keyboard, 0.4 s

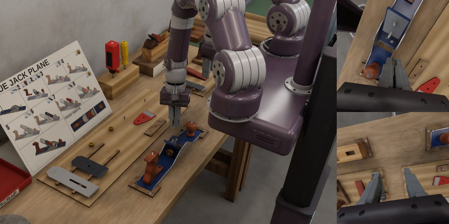R 197 818 1385, 0 100 0, -51 0 -86, 49. L 68 898 1165, 4 99 -15, -97 7 22, 8. Base. Camera 1836, 3 59 81, 100 -5 0

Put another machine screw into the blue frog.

L> d23 f31 s33 e15 l2 x1
